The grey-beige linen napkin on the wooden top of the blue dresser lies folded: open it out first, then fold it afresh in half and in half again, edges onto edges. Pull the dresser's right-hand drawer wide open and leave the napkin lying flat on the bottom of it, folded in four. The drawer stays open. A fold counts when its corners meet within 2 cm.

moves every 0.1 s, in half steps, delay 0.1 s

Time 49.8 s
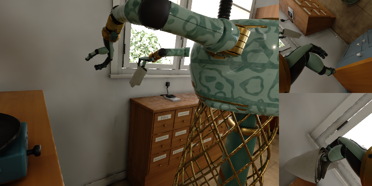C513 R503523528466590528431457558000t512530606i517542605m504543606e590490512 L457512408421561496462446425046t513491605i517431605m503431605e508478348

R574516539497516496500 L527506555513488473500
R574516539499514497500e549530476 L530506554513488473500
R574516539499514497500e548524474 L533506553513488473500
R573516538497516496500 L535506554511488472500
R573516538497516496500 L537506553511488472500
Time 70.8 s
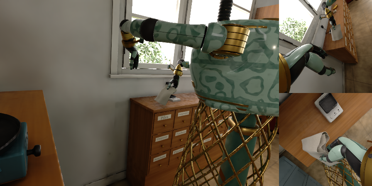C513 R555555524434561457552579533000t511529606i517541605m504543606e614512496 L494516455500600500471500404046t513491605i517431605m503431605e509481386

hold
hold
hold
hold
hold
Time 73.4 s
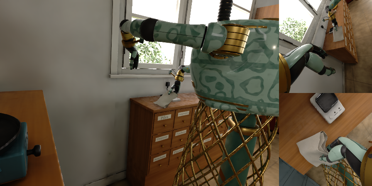C513 R560565527433560457551580533000t511529606i517541605m504543606e614514495 L494516455500600500471500404046t513491605i517431605m503431605e509481386

R520522509504500497500
R520520509504500495500
R520520509
R518520508504500497500
R518520508504500495500e490508502
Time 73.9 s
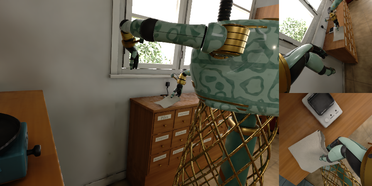C513 R566571531435563458552578534000t511529606i517541605m504543606e614515495 L494516455500600500471500404046t513491605i517431605m503431605e509481386

R519522507503500493500e490508502
R517524506506500492500e491504505
R515524505507500490500e491502505
R515522505507500490500e489504504
R510512502
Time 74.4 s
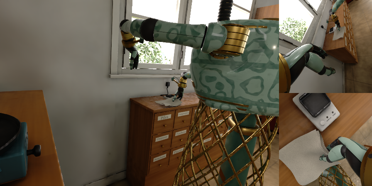C513 R570578533440569460558572538000t511529606i517542605m504543606e613516495 L494516455500600500471500404046t513491605i517431605m503431605e509481386

hold
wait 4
R499500497
hold
hold
hold
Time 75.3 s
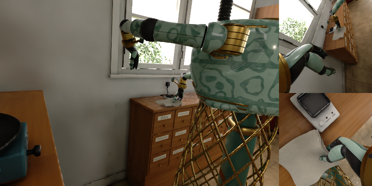C513 R571580534441571461559571539000t511529605i517542605m504543606e612516495 L494516455500600500471500404046t513491605i517431605m503431605e509481386

R500498496500490500500
R498498495501482498500
R496498494501478498500
R498498495500480500500
R499498497500488500500
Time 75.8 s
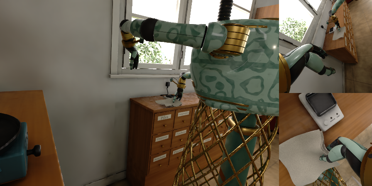C513 R570580533447571454554570546000t511529606i517542605m504543606e611516496 L494516455500600500471500404046t513491605i517431605m503431605e509481386

hold
R502500496
hold
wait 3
R502496496
R502492496t503517494i500492496m500497497
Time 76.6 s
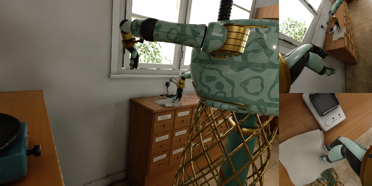C513 R570580533449571452552570548000t511529606i517542605m504543606e611515497 L494516455500600500471500404046t513491605i517431605m503431605e509481386

R503494499t502504498i501504500m500505499
R507496503t502496499i500513501m500510499
R515498509t502493499i499514500m500510499
R524498515i499511499
R527494522t500496500i500503499m500503500
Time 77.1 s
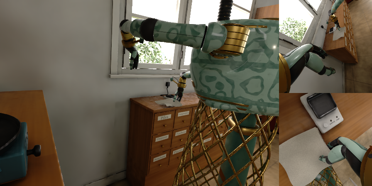C513 R572579535449571452552570548014t513527604i518554606m504553605e611515497 L494516455500600500471500404046t513491605i517431605m503431605e509481386

R530486525502500501500
R531468523
R528452520
R517466510i500499500
R504488500
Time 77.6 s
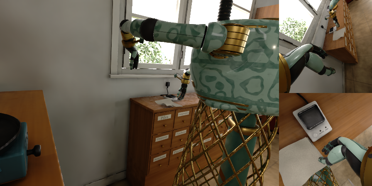C513 R580571542448571452552570548018t513524604i518555605m504555605e611511499 L494516455500600500471500404046t513491605i517431605m503431605e509481386

hold
hold
R509492491510490493500t500495500i500505500m500505500 L502496496500498500500
R514484484519480487500t500492500i500509500m500508500 L502492496
R516482481522478486500 L503490495500498500500
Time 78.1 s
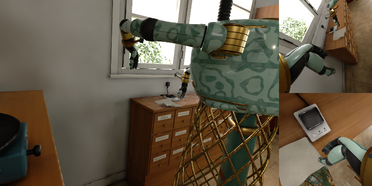C513 R581570542454575453552566555021t513522604i518556605m504557605e613510499 L493515456500600500471500404046t513491605i517431605m503431605e509481386

R516482481522478486500 L503492493500496500500
R515484483520478485500 L501492494
R515484483520478485500 L500492496500498500500
R517484483522478486500 L501492498500498500500
R517484483522478486500 L500490496
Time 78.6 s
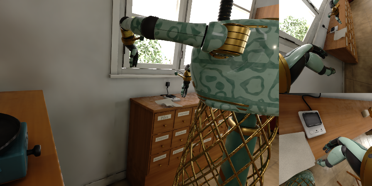C513 R586566538475590464546544577034t513516604i518563605m504563605e622506493 L493513455500600499474499404046t513491605i517431605m503431605e509480386

R515484483521478483500 L500490496502496501500
R513484482522478486500e519474487 L502492496
R509490480525480494500e522472482 L500492496500498500500
R505496480526480501500e523476475 L500492496500498500500
R503498479526480506500e522476473 L502492496500496500500
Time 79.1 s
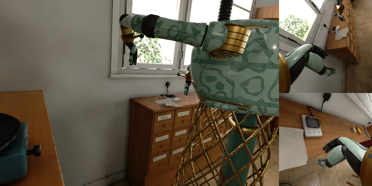C513 R589562534491598482532520593034t513516604i518563605m504563605e629500486 L492511455500600500476500403046t513491605i517431605m503431605e510478386

R501498478528480506500e519476474 L502492496
R501498478529480505500e515466483 L500492496500498500500
R500498480528480506500e506456496 L500492496500498500500
R500498480526480506500e503458504 L502492496501498503500
R501500478527480504500e501472503 L502492496501496503500
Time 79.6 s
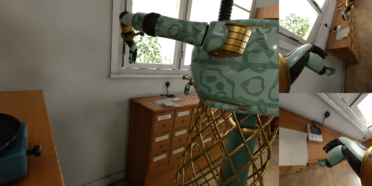C513 R589562529487599507512495599034t513516604i518563605m504563605e634491480 L491508455500600499479499402046t513491605i517431605m503431605e510477387

R503498479529480505500e500484500 L500490496500496500500
R503498479528480506500e501492498 L500490496
R502500481528480506500e500502500 L500492496500498500500
R502500481529480505500e502506501 L500492496
R500498480529480505500e502512501 L502492496500498500500
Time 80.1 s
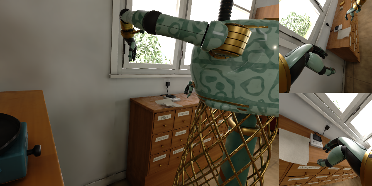C513 R589562525479593530494468595034t513516604i518563605m504563605e634487479 L491506455500600499481499402046t513491605i517431605m503431605e511475387

R500498480528480506500e501516498 L502492496500496500500e502500505
R502500481528478506500e500518500 L500492496e503498508
R502500481529478505500e496524503 L500492496502498501500
R500500480529480505500e497522507 L500492496502496501500
R502500481529480505500e492526512 L500492496
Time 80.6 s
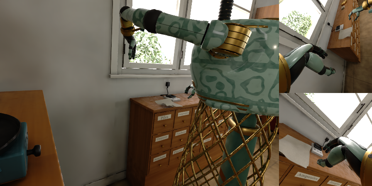C513 R589561520467581549479443580034t513516604i518563605m504563605e634491478 L490503455500600500484500401046t513491605i517431605m503431605e511474387

R502500481527480504500e492524512 L502492496500498500500
R502500481527480504500e490528511 L499492497500498500500
R502502481529480505500e489534510 L500490496500498500500
R502502481528480506500e487536509 L500490496500496500500
R502500481528480506500e487532509 L500492496
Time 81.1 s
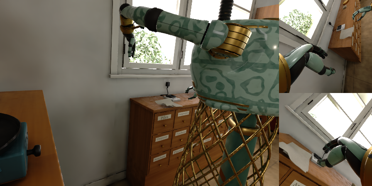C513 R589561516453564561468423556034t513516604i518563605m504563605e632499480 L489501454500600500486500401046t513491605i517431605m503431605e512473388

R503500484525482503500e488530507 L502494496500498500500
R502500490514488502500e491518505 L502496496
hold
hold
hold
hold
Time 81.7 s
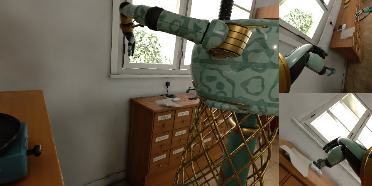C513 R589561514444553563465415541034t513516604i518563605m504563605e630505482 L489500454500600499488500401046t513491605i517431605m503431605e512472389

hold
R501504498 L504504497
R501518498e500520500 L504516497e501518503
R502534496e498536499 L503534495e499534502
R502544496e498546499 L503546495e498542499
R501542498e498544499 L504542497e500540500
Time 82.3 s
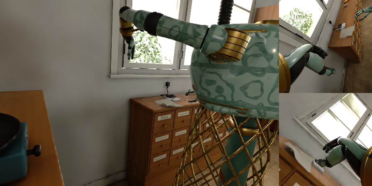C513 R589566513444553563465415541034t513516604i518563605m504563605e630509481 L489505454500600499488499401046t513491605i517431605m503431605e512476388

R501538498e499538502 L504536497e501536503
R503536499e499536502 L504534497e503536504
R503532499e501534503 L502532496e502536505
R501522498e502524505 L502524496e507528510
Re502510505 Le509514509
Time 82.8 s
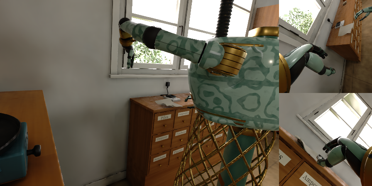C513 R589577514444554563465416541034t513516604i518563605m504563605e629520481 L489516454500600500488500401046t513491605i517431605m503431605e511487388

hold
R502500496502500501500
hold
hold
R489512510e487512514
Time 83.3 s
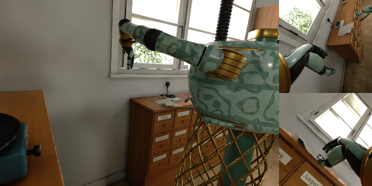C513 R589577513444553564465415540034t513516604i518563605m504563605e630522481 L489516454500600500488500401046t513491605i517431605m503431605e512488389

R476526524e476526524
R471530528e472530522
R475528526e473526520 L504500497
R482518520
R488508516
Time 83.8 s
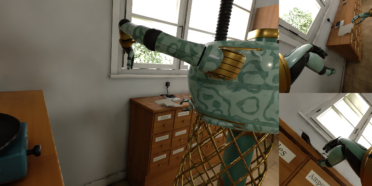C513 R582584520444553564466415540034t513516604i518563605m504563605e624528486 L489516455500600499488499401046t513491605i517431605m503431605e512488389

R491504514501500498500
R491504514
R494506508
R500508500
R502508496
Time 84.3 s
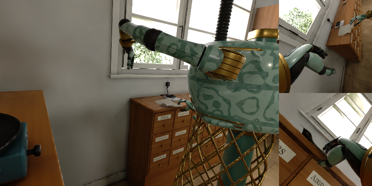C513 R580585524444553564465415540034t513516604i518563605m504563605e622530487 L489516454500600499488500401046t513491605i517431605m503431605e512488389

R501508498
hold
hold
R504500495
R506500492
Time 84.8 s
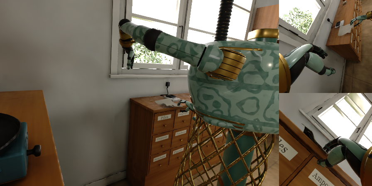C513 R580587524444553564465415540034t513516604i518563605m504563605e622531487 L489516454500600500488500401046t513491605i517431605m503431605e512488389

R506500492
R506498492i500499500
R505492494
R502486496
R499484502
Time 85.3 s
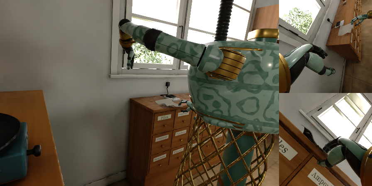C513 R581586522444553564465415540034t513516604i518563605m504563605e622530486 L489516454500600499488499401046t513491605i517431605m503431605e512488389

R496486505
hold
hold
hold
R502494501
R502490505
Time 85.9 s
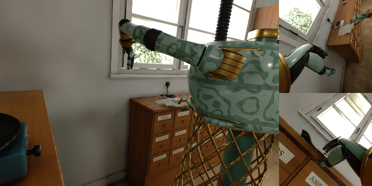C513 R581583523444553564465415540034t513516604i518562605m504563605e623528488 L489516454500600499488499401046t513491605i517431605m503431605e512488389

R503490508
R502490505
R502488501
R503486499
R501484498
